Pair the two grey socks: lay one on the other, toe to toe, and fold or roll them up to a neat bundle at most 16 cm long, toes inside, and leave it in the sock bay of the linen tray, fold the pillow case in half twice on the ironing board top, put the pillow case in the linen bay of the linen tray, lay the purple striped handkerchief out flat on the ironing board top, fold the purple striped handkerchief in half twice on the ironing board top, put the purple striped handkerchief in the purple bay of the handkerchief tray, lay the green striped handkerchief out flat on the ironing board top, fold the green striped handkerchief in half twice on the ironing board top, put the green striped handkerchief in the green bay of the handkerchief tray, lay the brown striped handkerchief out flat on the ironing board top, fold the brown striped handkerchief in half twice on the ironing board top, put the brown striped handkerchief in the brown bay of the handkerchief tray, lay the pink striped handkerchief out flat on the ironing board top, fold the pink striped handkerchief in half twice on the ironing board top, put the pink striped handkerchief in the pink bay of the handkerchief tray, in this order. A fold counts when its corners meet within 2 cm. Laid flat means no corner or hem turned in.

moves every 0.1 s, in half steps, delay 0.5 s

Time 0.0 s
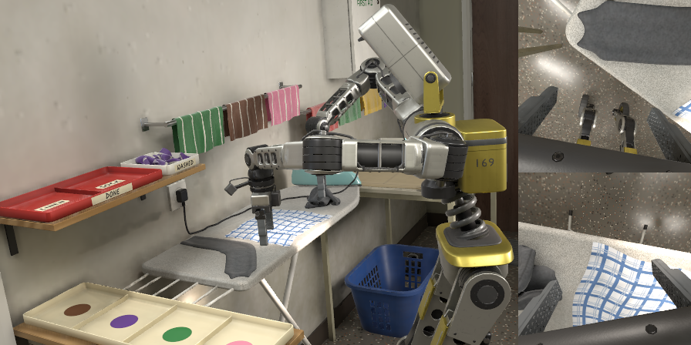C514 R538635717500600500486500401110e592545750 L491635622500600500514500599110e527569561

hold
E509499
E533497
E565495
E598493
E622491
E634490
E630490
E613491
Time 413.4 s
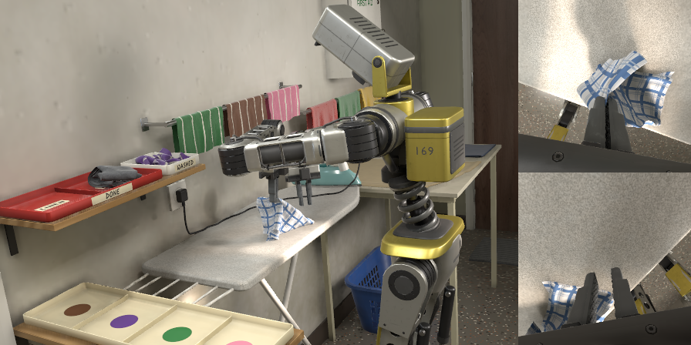C514 R524646721501598480599503516018e592586755 L497626676495600501533500595002e478576606

R503502482500514500500 L501504492500464500500
R503504482500514500500 L501504492500464500500
R503504482500514500500 L501506492500466500500
R502504480500514500505 L501508492500466500500
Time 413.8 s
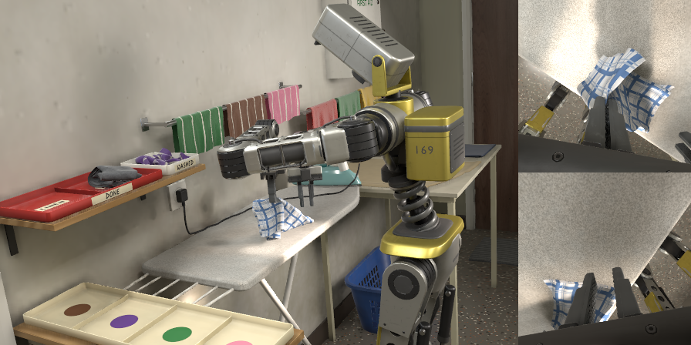C514 R525646716497598480600503502021e593587755 L497626673500600500507500600002e477577604

R501504479500514500503 L503508490500464500500
R501504479500514500500 L504508492500464500500
R504504479498514501500 L504510492500466500500
R502506480500514503500 L504510492500466500500e499502493
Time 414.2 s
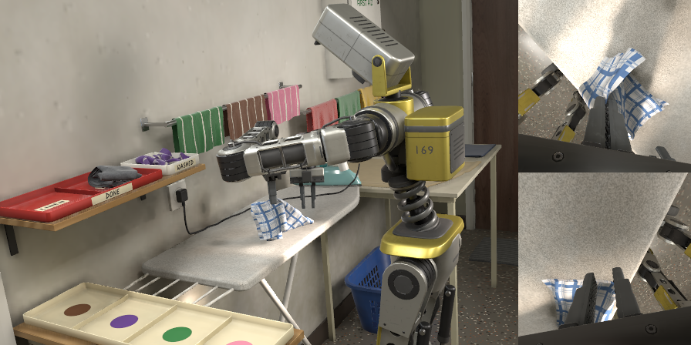C514 R526647712495598481600503491021e593588755 L497627672500600501479499598002e477578602

R501506482501514502500 L502510493500466500500
R499504480500514500500 L503510495499466498500
R499502480500514500500 L505512493499466498500
R500502484500512500505 L503510495500472500500
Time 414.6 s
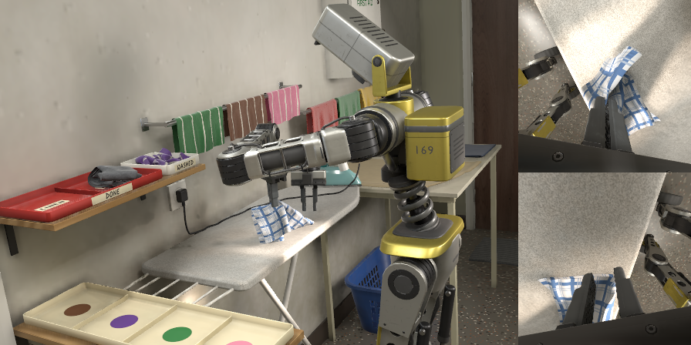C514 R526648708493598481598503480024e593589754 L498629670500600501454499589002e477580600

R503502490500508500500 L502506496500482500500
R501502494500502500497 L502504499500492500500
hold
L500500500
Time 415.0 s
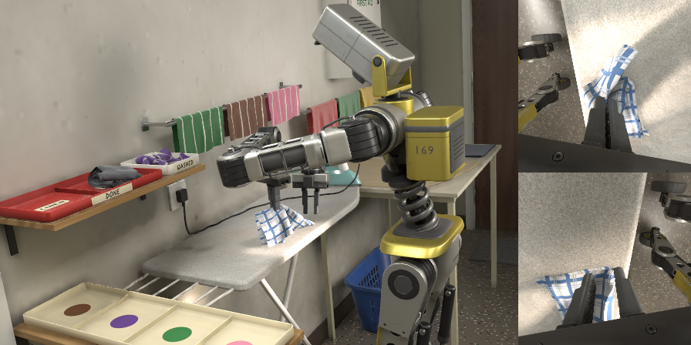C514 R526649703490598482595504470024e591591753 L499631668500600500432500574002e477582599

hold
hold
hold
hold
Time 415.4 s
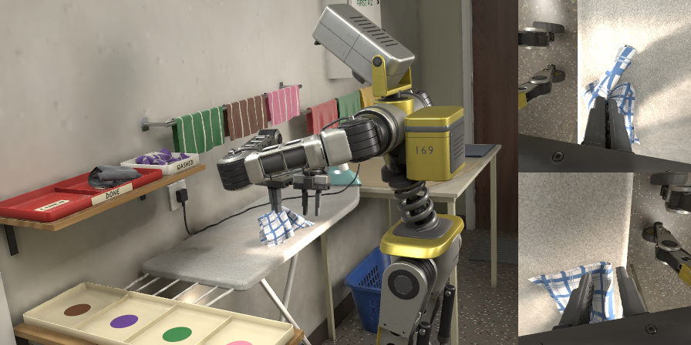C514 R526649701489598483594504465026e591591753 L499633667500600500424500565002e478582599

R500502497500502500503
R498504494 L500500500500498500500
R498506491499500498495
R498506491
R497506492499500498500
R495506491499500498500
R497508490499500498500
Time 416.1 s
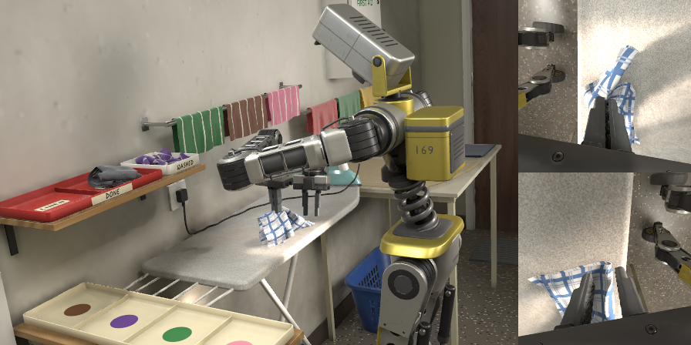C514 R526650701489598483593504465029e590592753 L499633667500600500424500565002e478582599

R498508491
R497506492499500498500
R495506491
R497508492
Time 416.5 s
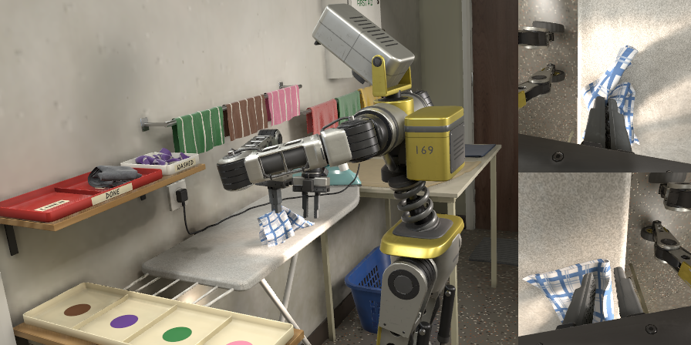C514 R526651699490598482593503465024e589593752 L499633667500600500424500565002e478582599

R500510497
R500512500e497498500
R501512502
R500510500
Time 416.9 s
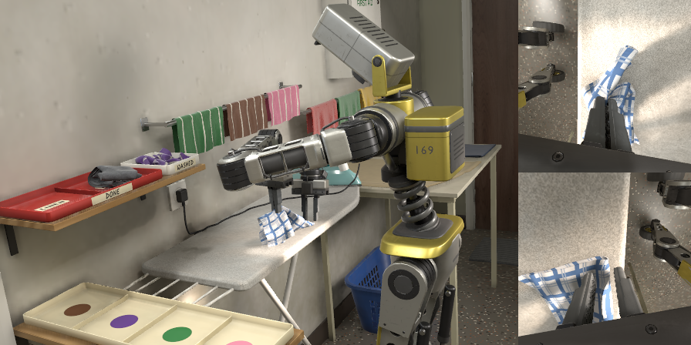C514 R525652697491598481594501465024e587594751 L499633667500600500424500565002e478582599

R500510500
R500508500
R500508503
R500508503
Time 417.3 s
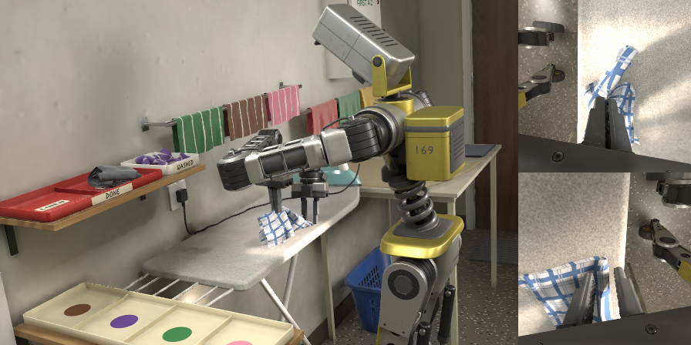C514 R525655696491598481594501465024e587594751 L499633667500600500424500565002e478582599

R500500500
hold
hold
hold
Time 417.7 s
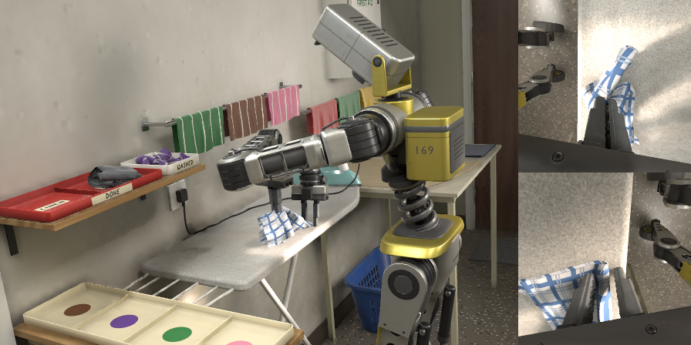C514 R525657696491598481594501465024e587595750 L499633667500600500424500565002e478582599

hold
hold
hold
hold
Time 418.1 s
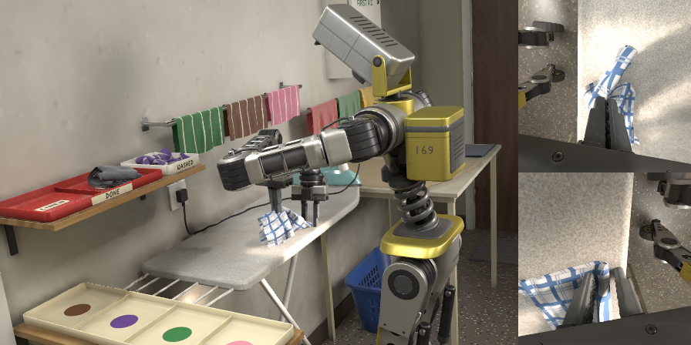C514 R525657696491598481594501465024e587595750 L499633667500600500424500565002e478582599

R500502500
R500504500
R500506500
R500506500500502497494
R496506501
R494506502499500498492
R492506503
R492506503500500500497
R488506504
R488506504
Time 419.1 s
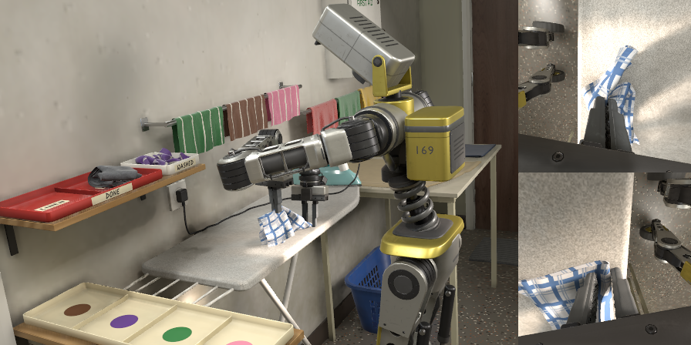C514 R524657697492598481593501464017e586595750 L499633667500600500424500565002e478582599

R489506506
R489506506
hold
hold
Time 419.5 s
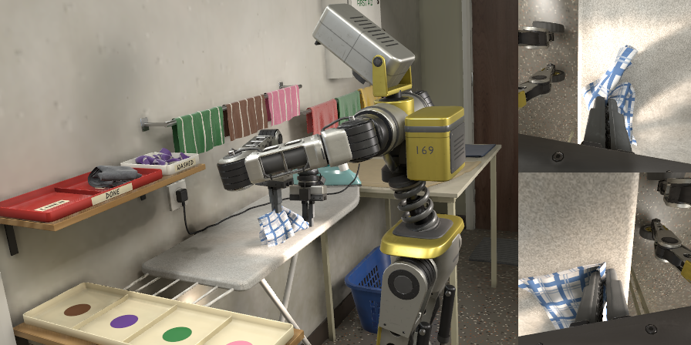C514 R523657697492598481593501464006e585595750 L499633667500600500424500565002e478582599

hold
hold
hold
hold
